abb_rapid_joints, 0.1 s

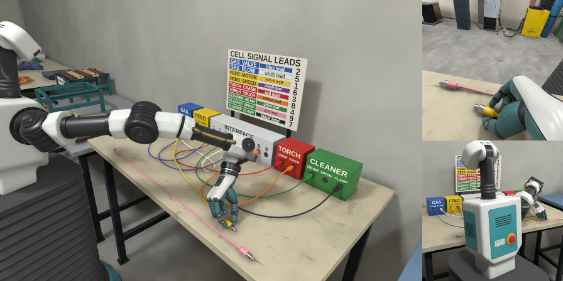R joints -52 120 39 -66 94 -11, 294 -723 18, -16 -48 -86, -95 32 0, 11, tips 15 29 124, 15 65 126, 6 44 74, -10 40 67, -22 38 59. Torso joints 217. Base. Camera -268 -1067 587, 73 54 -42, 60 -80 1
MoveAbsJ [-52.2,119.9,38.7,-66.3,94.1,-11.1], vmax, fine, tool0;
g_MoveTo 10.8;
Set_thumb [15.0,28.6,124.5];
Set_index [15.0,65.2,125.7];
Set_middle [6.2,43.6,74.1];
Set_ring [-9.9,40.0,66.6];
Set_little [-21.6,38.5,59.3];
Set_torso [217.4];
Set_base [0.0,0.0,0.0];

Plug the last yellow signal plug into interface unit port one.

MoveAbsJ [-53.0,119.9,38.7,-65.7,93.4,-10.9], vmax, fine, tool0;
g_MoveTo 10.4;
Set_thumb [15.5,29.2,124.6];
Set_index [15.5,65.4,125.1];
Set_middle [6.1,44.0,74.6];
Set_ring [-9.7,40.1,66.2];
Set_little [-21.4,38.4,59.2];
